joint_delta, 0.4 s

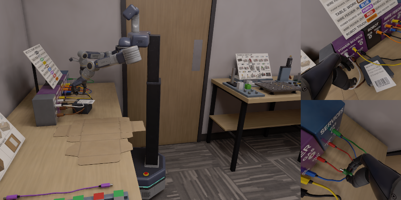R joints 29 70 -79 83 58 -104 129, 518 -134 124, -4 42 -91, 16 -89 -42, 10, tips 15 34 124, 24 58 125, 6 59 125, -10 43 56, -22 42 51. L joints 102 98 -107 124 76 -34 37, 378 329 173, 2 -21 -98, -100 -8 0, 28, tips 15 -25 124, 23 -68 125, 7 -69 126, -10 -41 66, -21 -39 59. Torso joints 649. Base. Camera -149 1757 667, 3 -94 -35, -100 -4 2

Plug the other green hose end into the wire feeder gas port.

R403539522316512540403490t502519493i498491497m499490496r500499500l500500500 L500500500500499500500499t500500500i500501500m500500500r500500500l499500500
